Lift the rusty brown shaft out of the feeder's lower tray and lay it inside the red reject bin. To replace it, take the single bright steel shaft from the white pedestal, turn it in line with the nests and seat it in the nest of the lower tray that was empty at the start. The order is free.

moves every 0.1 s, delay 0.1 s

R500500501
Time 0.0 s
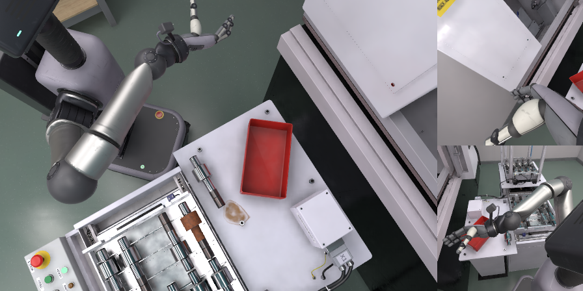C578 R497664364527495596589539477081t513490603i518589604m503590605r489590602e427655264

hold
Ri501500500r500491501
Rm501500500r500464495
Ri502500500m502500500r502446473
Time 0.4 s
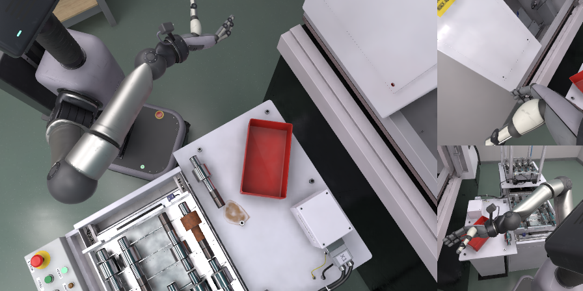C578 R497664364527495596589539477081t513490603i518589604m503590605r489588602e427655264

Rr502456456
Rr502479460
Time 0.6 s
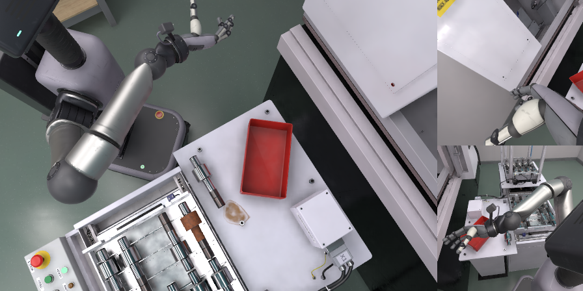C578 R497664364527495596589539477081t513490603i519589604m504590605r489555597e427655264

hold
hold
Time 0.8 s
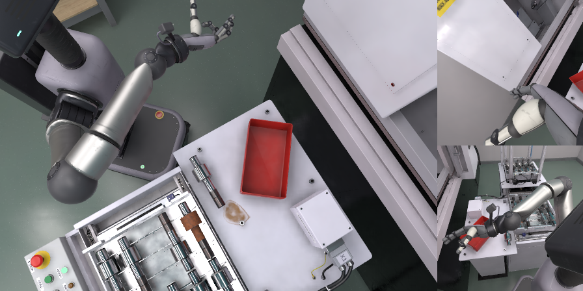C578 R497664364527495596589539477081t513490603i520589604m505590605r491534564e427655264

Rr500500497
Re494493504
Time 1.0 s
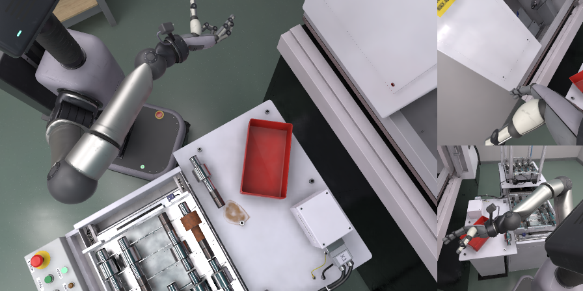C578 R497664364527495596589539477081t513489603i520589604m505590605r491534557e427655264

Re485483511
Re477476517
